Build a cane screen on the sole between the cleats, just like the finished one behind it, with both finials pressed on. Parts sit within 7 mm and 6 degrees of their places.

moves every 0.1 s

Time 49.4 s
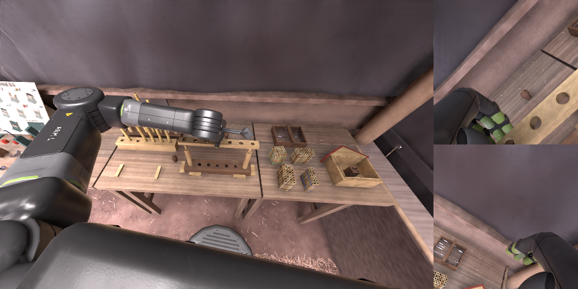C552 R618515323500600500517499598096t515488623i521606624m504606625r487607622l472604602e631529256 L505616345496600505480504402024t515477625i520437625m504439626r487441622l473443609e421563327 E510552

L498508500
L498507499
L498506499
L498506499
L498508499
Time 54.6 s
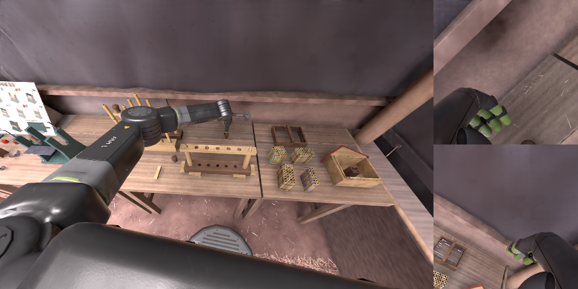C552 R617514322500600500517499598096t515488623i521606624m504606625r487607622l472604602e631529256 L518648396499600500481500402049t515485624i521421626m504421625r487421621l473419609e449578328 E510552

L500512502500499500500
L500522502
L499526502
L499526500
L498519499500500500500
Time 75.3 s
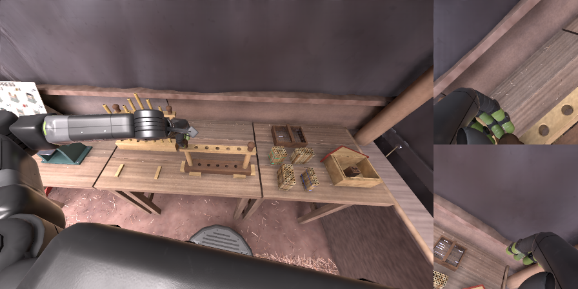C552 R618514323500600500517499598096t515488623i521606624m504606625r487607622l472604602e631529256 L471616345501600503481503402025t515473624i522435625m504432625r488438622l472436610e387562303 E510552

L500481499t500511500i500488500m500490500r500485500l501487500
L499477499t500511501i499488501r500486500l501486500
L495478504500501500500r500489500l501488499
L489482510500502500500r500495500l500494499
L478488522500505500500t500501500i500499500r500497500
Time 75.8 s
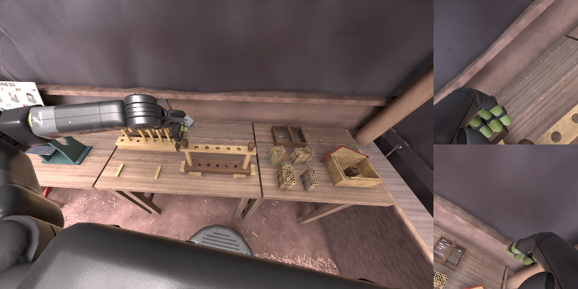C552 R618514323500600501517499598096t515488623i521606624m504606625r487607622l472604602e631529256 L470606347501600503480504402048t515485625i521422626m504422625r487422622l473419609e385559302 E510552

L468492532499507501500
L460496539499509501500
L459498540499510501500
L457503541499510501500
L459508539499510501500
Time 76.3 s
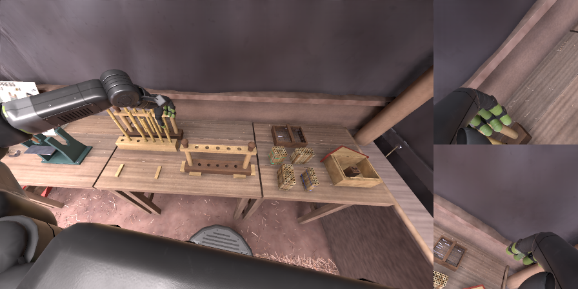C552 R618514323500600501517499598096t515488623i521606624m504606625r487607622l472604602e632529256 L451605365499600501465501406048t515485625i521421626m504422625r487421622l472419609e379557294 E510552

L465513533499508501500e499499499
L473517525500506500500
L485522514500504500500
L493527504
L499525500
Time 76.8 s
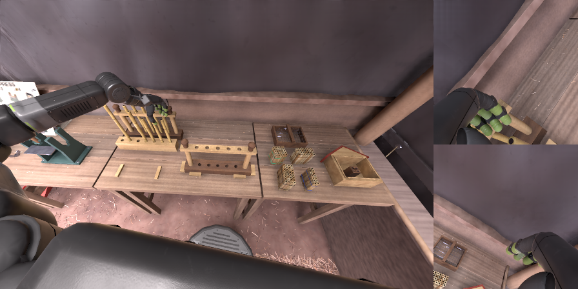C552 R618514323500600500517499598096t515488623i521606624m504606625r487607622l472604602e632529256 L440613376499600499456499410048t515485625i521421626m504422625r487421622l472419609e379559294 E510552

L501519500
L501510500
hold
hold
hold
Lt501492500i500506500m500505500
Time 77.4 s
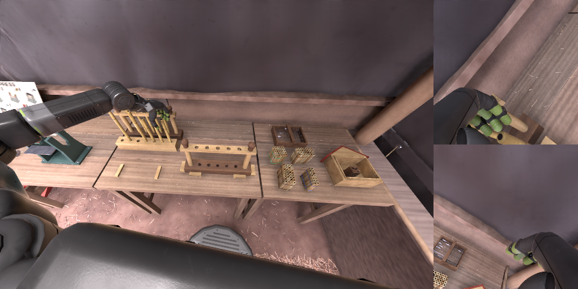C552 R618514323500600500517499598096t515488623i521606624m504606625r487607622l472604602e632529256 L440620377499600500456499410048t515485625i521421626m504422625r487421622l472419609e380561294 E510552

Lt500491501i502504501m499504501
Lt501488500i502508499m500508498
Lt501488500i501508499m500508498
Lt502487499i500508499m501508498
Lt502488499i499507499m500506499
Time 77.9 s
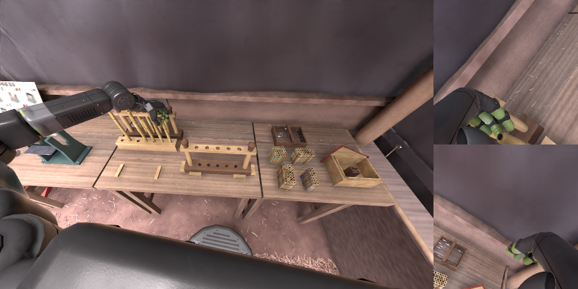C552 R618514323500600500517499598096t515488623i521606624m504606625r487607622l472604602e632529256 L440620377499600500456499410019t517467625i522433625m504433624r487421622l472419609e380561294 E510552

Lt502487498i499507498m500506498
Lt502488497i499507498m500506498
Li500506498m501506498
Lt501491497i500505499m501506499
Lt500487496i500505499
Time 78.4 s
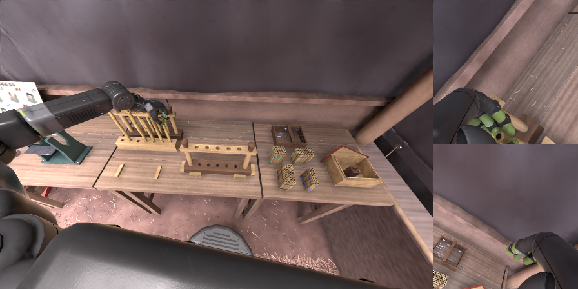C552 R618514323500600500517499598096t515488623i521606624m504606625r487607622l472604602e632529256 L440620377499600500456499410004t519458623i522439623m504438622r487421622l472419609e380561294 E510552

Lt499485494m500506498
Lt497485494i499506498
L500494499t497485494
L500485499
L499473499
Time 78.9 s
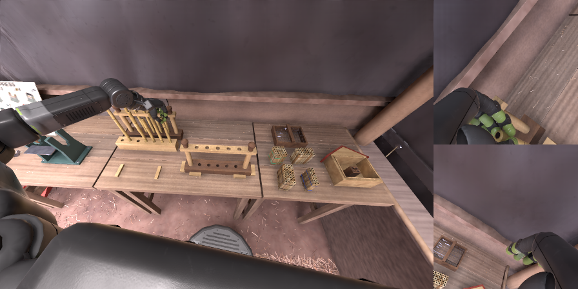C552 R618514323500600500517499598096t515488623i521606624m504606625r487607622l472604602e632529256 L440617376499600500456499410001t518455623i522440623m503437623r487421622l472419609e380560294 E510552

L499463498
L505457496
L513455494
L524458491
Re500499500 L535461488e510487514
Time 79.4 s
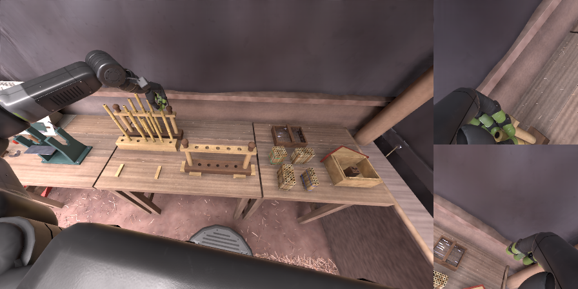C552 R618514323501600500517499598096t515488623i521606624m504606625r487607622l472604602e632529256 L446597374499600500456500410001t518455623i522440623m503437623r487421622l472419609e380556295 E510552

L543466484e513487518
L548470480e516486520
L549475477
L551478475
L551479475
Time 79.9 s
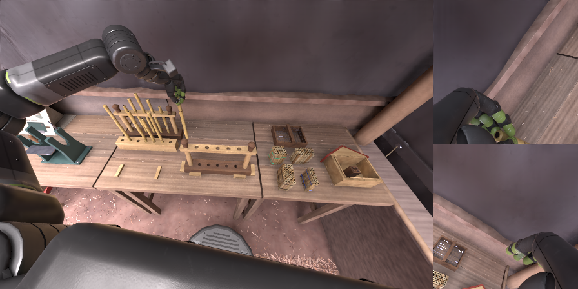C552 R618514323500600500517499598096t515488623i521606624m504606625r487607622l472604602e631529256 L470583364499600500457499410001t518455623i522440623m503437623r487421622l472419609e388550305 E510552

L552480475
L552481476
L552481478e539482527
L552481479e541480525
L552482478e545480523
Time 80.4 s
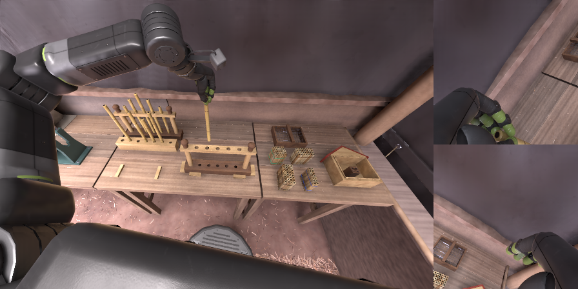C552 R618515323500600500517499598096t515488623i521606624m504606625r487607622l472604602e631529256 L497575353499600500457499410001t518455623i522440623m503437623r487421622l472419609e405542318 E510552

L552484477e548481520
L554484476
L553488477
L549493478
L537500483
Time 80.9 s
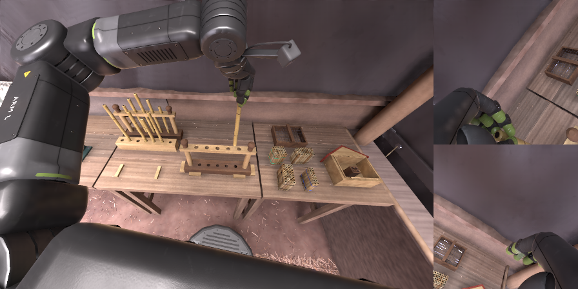C552 R618515323500600500517500598096t515488623i521606624m504606625r487607622l472604602e631529256 L523569342498600500457499410001t518455623i522440623m503437623r487421622l472419609e430534327 E510552

L524505489
L511507495
L502504498
hold
hold
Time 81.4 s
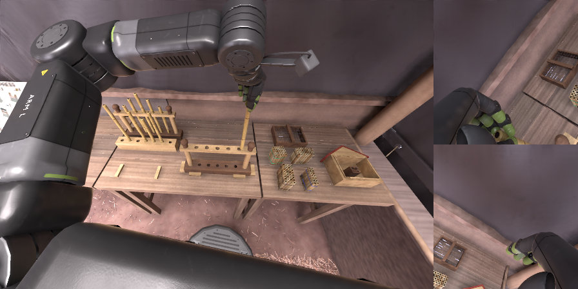C552 R617514323500600500517499598096t515488623i521606624m504606625r487607622l472604602e631529256 L527571340499600500456499410001t518455623i522440623m503437623r487421622l472419609e437534328 E510552

hold
hold
hold
L498499499
hold
hold
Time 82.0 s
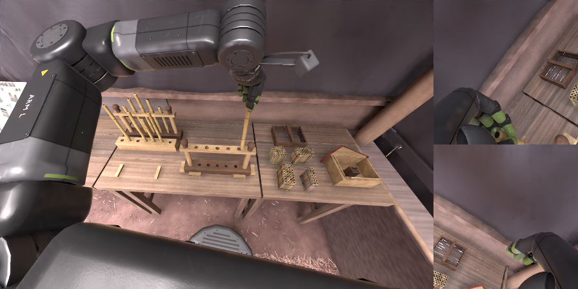C552 R618514323500600500517499598096t515488623i521606624m504606625r487607622l472604602e631529256 L527571340499600500456499410001t518455623i522440623m503437623r487421622l472419609e437534328 E510552

L498499499
hold
hold
L496500502
L494501505
L493502506
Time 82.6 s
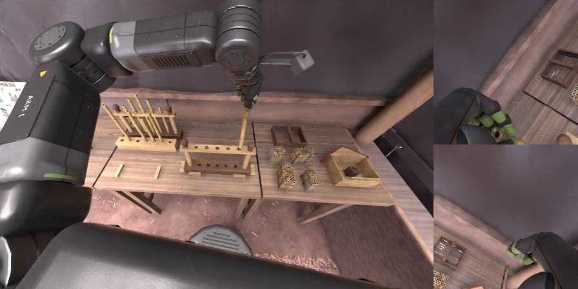C552 R617514323500600500517499598096t515488623i521606624m504606625r487607622l472604602e631529256 L526572342499600500457499410001t518455623i522440623m503437623r487421622l472419609e436535328 E510552

L495503505
L497505503
L498508500e500501500
L499510499
L500511498501500500500
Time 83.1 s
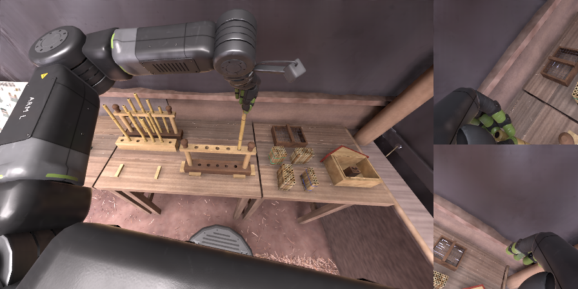C552 R618514323500600500517499598096t515488623i521606624m504606625r487607622l472604602e631529256 L525576343499600500457499410001t518455623i522440623m503437623r487421622l472419609e434536328 E510552

L500515497
L500522494502500501500
L500532492503500501500
L501539490504500501500
L500543492504500501500e506519504
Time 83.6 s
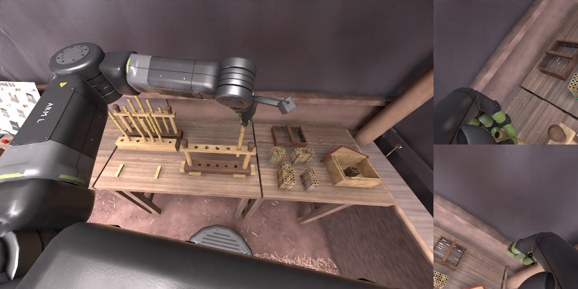C552 R618514323500600500517499598096t515488623i521606624m504606625r487607622l472604602e631529256 L526591340497600504456503410001t518455623i522440623m503437623r487421622l472419609e436542330 E510552

L499543496e505519503
L498542499
L499541501
L499533501
L499525500
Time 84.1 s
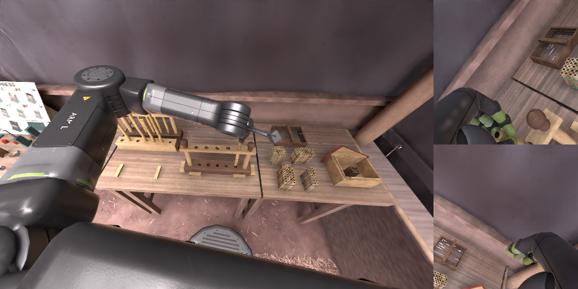C552 R617514323500600500517500598096t515488623i521606624m504606625r487607622l472604602e631529256 L526610340497600506456504410001t518454623i522440623m503437623r487421622l472419609e437553331 E510552

L499518500
L498517499
L499517499
L499516499e503507500
L499510499
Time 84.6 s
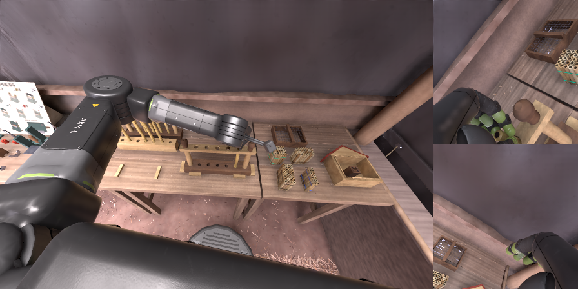C552 R618514323500600500517499598096t515488623i521606624m504606625r487607622l472604602e631529256 L526619340497600506456504410001t518454623i522440623m503437623r487421622l472419609e438559331 E510552

hold
hold
hold
Lt496510502i499496500m500496499
Lt497510501
Lt498511502m501496499
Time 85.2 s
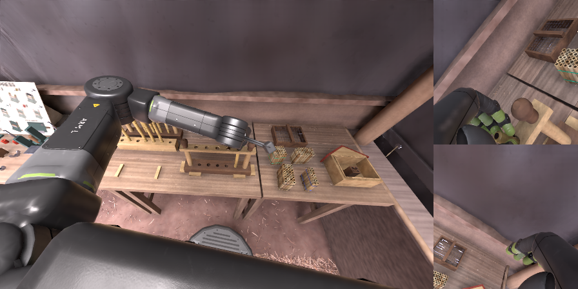C552 R617514323500600500517499598096t515488623i521606624m504606625r487607622l472604602e631529256 L526620340497600506456504410009t516460624i521438623m503434622r487421622l472419609e438559331 E510552

Lt499512501i499496499m501496499
Lt497510500i500496499m500494501
Lt496508500i500494501m500492502
Li500492502m500494502
Li500493502m500496502
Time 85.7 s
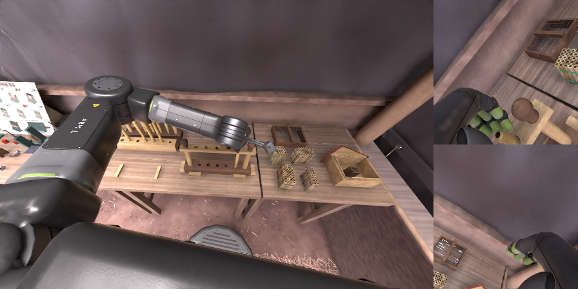C552 R617514323500600500517499598096t515488623i521606624m504606625r487607622l472604602e631529256 L526620340497600506457504410030t512473625i521431624m504425624r487421622l472419609e438559331 E510552

Li500494501
Lt500500499i500496501m500499501
hold
hold
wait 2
L500491502t503503500i500504500m500505500r500505500l500506500
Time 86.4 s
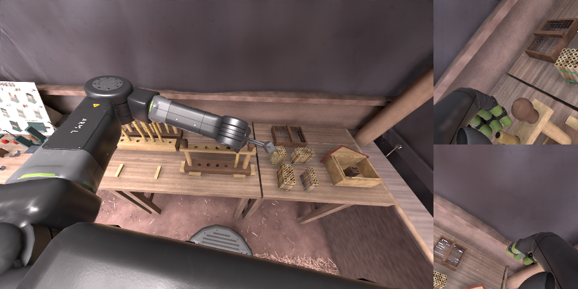C552 R617514323500600500517499598096t515488623i521606624m504606625r487607622l472604602e631529256 L526620340497600506457504410035t512474624i521424625m504423625r487421622l472419609e438559331 E510552

L502483505
L502474504i500504500m500505500r500505500l500506500
L499470501i500499500m500499500r500506500l500504500
L493469501t501494500i500502500m501500500r500504500l500503500
L484474503t500501500i501500500r500503500e485484497
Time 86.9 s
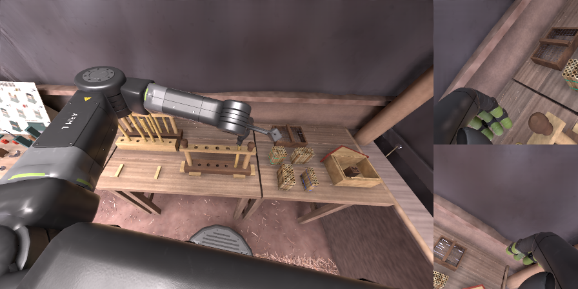C552 R617514323500600500517500598096t515488623i521606624m504606625r487607622l472604602e631529256 L526608342497600506456504410033t515476624i521427625m504427625r487429622l472427609e437553331 E510552

L469478510t501495499i500504499m500503499e469484493
L455482516t500503500i500501500m500502500
L445488519499500500500t500498500i500501500m499500500
L441490519499500499500t501493499i500503500m500501500
L442495520t501487497i500506499m500502499e447499475
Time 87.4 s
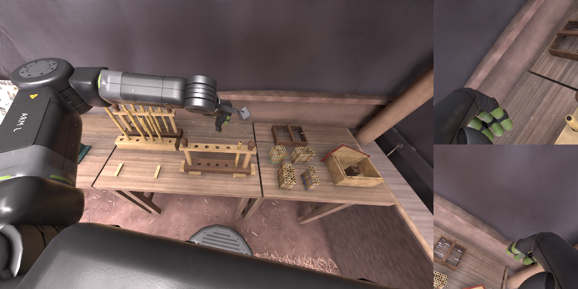C552 R617513322500600501517499598096t515488623i521606624m504606625r487607622l472604602e630528256 L505599349497600505456503410028t515472623i521430625m504429625r488429622l472427609e414548324 E510552

L443497522499500500500t501490498
L445499521498500500500t499508502i500498501m500500501
L442502520
L441501520
L441500520
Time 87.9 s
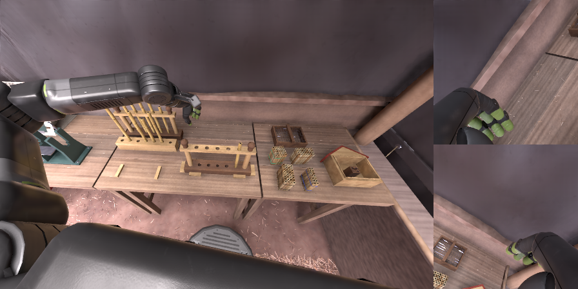C552 R618515323500600500517500598096t515488623i521606624m504606625r487607622l472604602e631529256 L477601361498600503457502410029t515474624i521431626m504430625r487429622l472427609e391551308 E510552

L443498520499500500500t500502500e473500470
L444496520e477498472
L444496519499500499500
L442498518
L443502518
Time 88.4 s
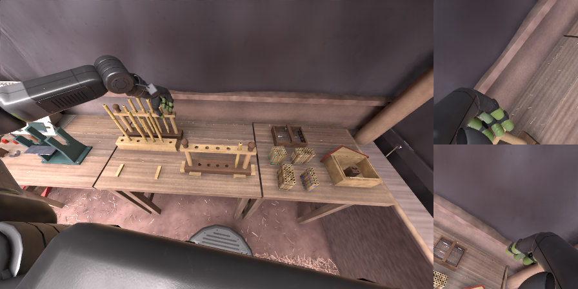C552 R618514323500600500517499598096t515488623i521606624m504606625r487607622l472604602e631529256 L448600371499600501456501410031t515476624i521431626m504430626r487429622l472427609e380552294 E510552

L446504517499500500500
L456506514
L467508510
L482513506
L494518502
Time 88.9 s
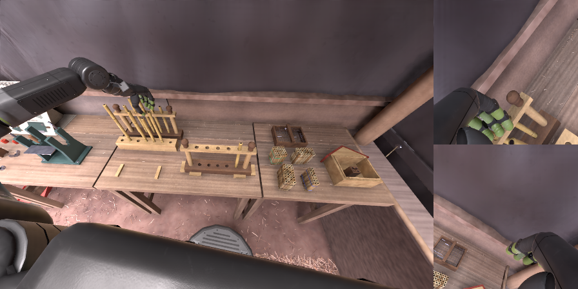C552 R618514323500600500517499598096t515488623i521606624m504606625r487607622l472604602e632529256 L429604377499600500456500410031t515476624i521431626m504430626r487429622l472427609e377554289 E510552

L500520500
L501517499
L501510499
hold
hold
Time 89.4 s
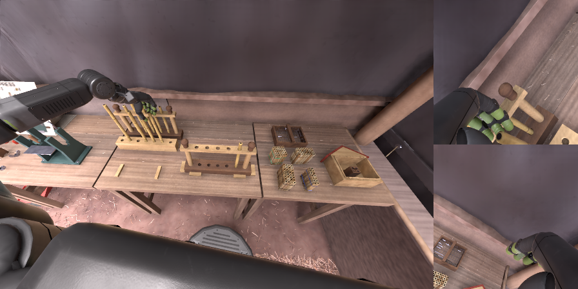C552 R618514323500600500517499598096t515488623i521606624m504606625r487607622l472604602e632529256 L429611377499600500456500410031t515476624i521431626m504430626r487429622l472427609e377556289 E510552

hold
hold
hold
L501498500
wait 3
Lt500493501i501504501m499504501
Lt501491500i501508498m500508497
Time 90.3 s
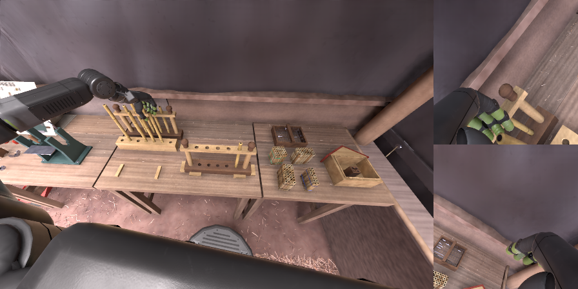C552 R618514323500600500517499598096t515488623i521606624m504606625r487607622l472604602e632529256 L429611377499600500456500410027t515474625i522432626m503431626r487429622l472427609e377556289 E510552

Lt501490499m500508497
Lt502487498i500508498m501508497
Lt502488498i499507498m500507497
Lt501489498i499507498m500507497
Lt501488497i499508497m500507496
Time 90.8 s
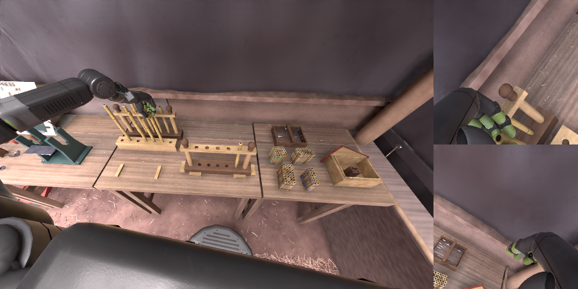C552 R618514323500600500517499598096t515488623i521606624m504606625r487607622l472604602e632529256 L429611377499600500456500410005t517461624i521442623m504441622r487429622l472427609e377556289 E510552

Lt501486496m501507496
Lt500485495
Lt499485495
Lt498485494
Lt497484494
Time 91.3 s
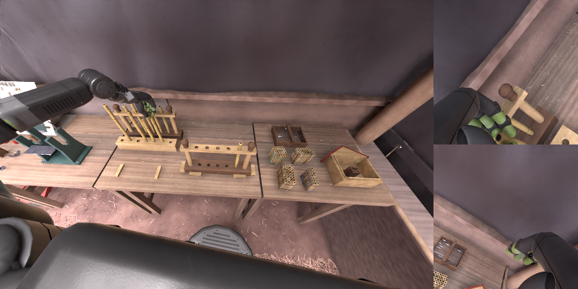C552 R618514323500600500517499598096t515488623i521606624m504606625r487607622l472604602e632529256 L429611377499600500456500410004t517460624i522442623m504441622r487429622l472427609e377556289 E510552

hold
L501494499
L501486498
Re500500501 L502475498e499491499
L501465498
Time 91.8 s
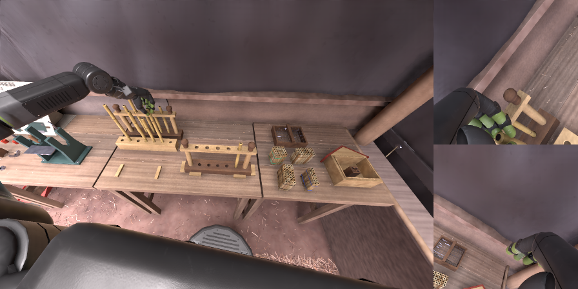C552 R618514323500600500517499598096t515488623i521606624m504606625r487607622l472604602e632529256 L429604377499600501457500410004t516460624i522442623m504440622r487429622l472427609e377554289 E510552

L505456497
L510451495
L521450491
L531453486
L540460482
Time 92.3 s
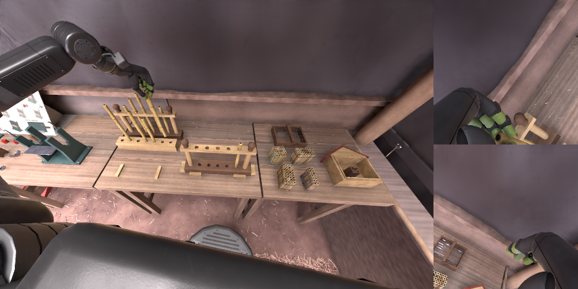C552 R618514323501600500517499598096t515488623i521606624m504606625r487607622l472604602e632529256 L439581373499600501457500410004t515460624i522442623m504440622r487429622l472427609e378549291 E510552

L545468481e512485516
L549475482e515485519
L551479481e518484521
L552482480e520484522
L552484478e522483522
